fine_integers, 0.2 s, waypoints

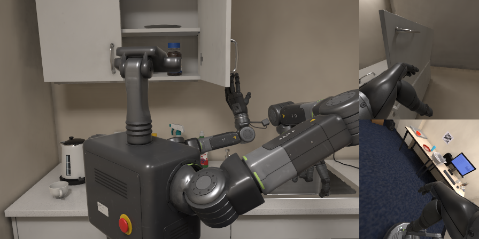R 400 -264 1190, 0 0 -100, -34 -94 0, 91, tips 15 -6 124, 24 100 126, 6 100 126, -10 40 66, -21 39 59. L 667 157 1438, 71 33 62, 69 -14 -71, 96, tips 15 12 123, 22 -106 124, 4 -107 126, -12 -107 122, -28 -103 103. Camera -441 -596 1560, 68 70 -20, 72 -70 -2
39957,-26403,119008,-30898,5403,-9,9144,1506,-646,12432,2359,9984,12553,646,10013,12564,-1025,4037,6566,-2097,3935,5938,66734,15670,143829,-9378,3418,-14488,9600,1531,1227,12261,2152,-10623,12405,394,-10653,12562,-1209,-10680,12156,-2789,-10329,10284

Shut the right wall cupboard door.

39961,-26442,118998,-30901,5402,-6,9156,1538,-605,12398,2354,9979,12555,603,9978,12587,-1027,4035,6573,-2072,3933,5936,64829,16948,143815,-9380,3418,-14482,9600,1520,1265,12277,2148,-10641,12407,398,-10590,12557,-1203,-10641,12157,-2803,-10385,10263
